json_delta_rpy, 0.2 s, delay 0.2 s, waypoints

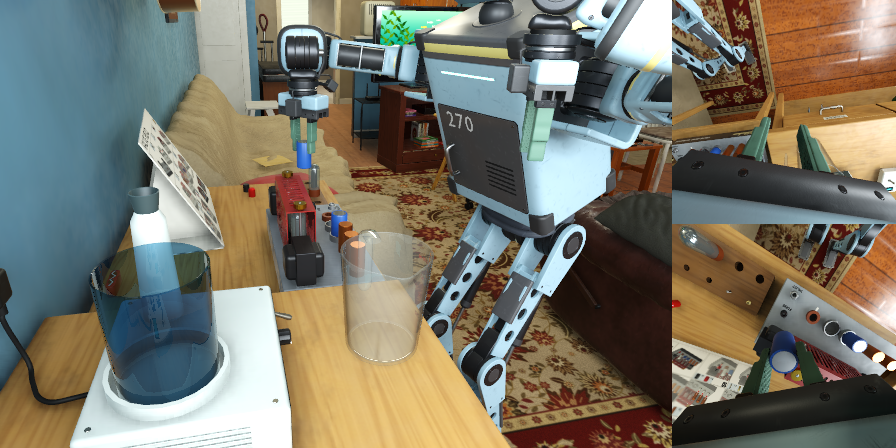R 467 -170 225, 0 -1 -100, -48 88 0, 33. L 331 361 333, 0 0 -100, 57 82 0, 38. Base. Camera 869 819 496, -41 -82 -40, -90 44 1

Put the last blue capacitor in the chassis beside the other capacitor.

{"right": {"position": {"x": -16.4, "y": 105.0, "z": 15.9}, "rotation": {"roll": 0.1, "pitch": -0.1, "yaw": 9.9}, "grip": 0.25}, "left": {"position": {"x": 0.1, "y": 0.3, "z": -0.1}, "rotation": {"roll": 0.1, "pitch": 0.1, "yaw": 0.2}}, "base": {"forward": 0.4, "left": -0.3, "turn_left": 0.0}}
